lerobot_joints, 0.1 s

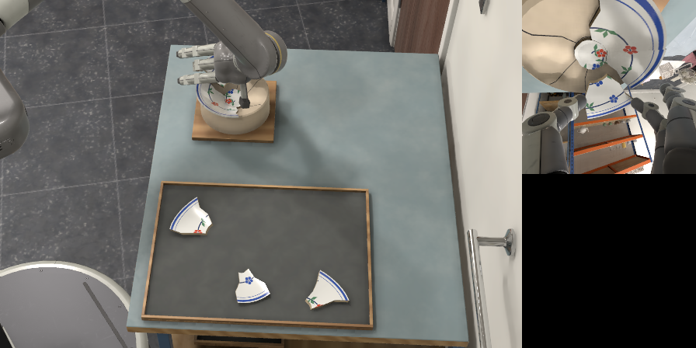R joints -17 77 -44 87 65 99 107, 653 56 914, 8 68 -73, -92 33 21, 78, tips 0 -51 176, 30 95 177, 0 49 178, -30 94 176. Torso joints 932. Base. Camera -72 -1169 2359, 34 50 -79, 83 -56 0
{"j1.pos": -17.3, "j2.pos": 76.8, "j3.pos": -43.6, "j4.pos": 87.0, "j5.pos": 65.0, "j6.pos": 98.9, "j7.pos": 106.6, "grip.pos": 51, "thumb_x.pos": 0.0, "thumb_y.pos": -51.4, "thumb_z.pos": 175.8, "index_x.pos": 30.3, "index_y.pos": 94.6, "index_z.pos": 176.7, "middle_x.pos": 0.0, "middle_y.pos": 49.4, "middle_z.pos": 178.3, "ring_x.pos": -30.3, "ring_y.pos": 94.4, "ring_z.pos": 176.1, "t1.pos": 931.7, "forward.pos": 0.0, "left.pos": 0.0, "turn_left.pos": 0.0}

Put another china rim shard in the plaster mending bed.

{"j1.pos": -17.1, "j2.pos": 77.1, "j3.pos": -43.3, "j4.pos": 86.8, "j5.pos": 65.4, "j6.pos": 98.8, "j7.pos": 106.3, "grip.pos": 41, "thumb_x.pos": 0.0, "thumb_y.pos": -41.2, "thumb_z.pos": 175.1, "index_x.pos": 30.3, "index_y.pos": 94.5, "index_z.pos": 176.7, "middle_x.pos": 0.0, "middle_y.pos": 31.7, "middle_z.pos": 175.4, "ring_x.pos": -30.3, "ring_y.pos": 94.0, "ring_z.pos": 176.0, "t1.pos": 931.7, "forward.pos": 0.1, "left.pos": 0.0, "turn_left.pos": 0.0}
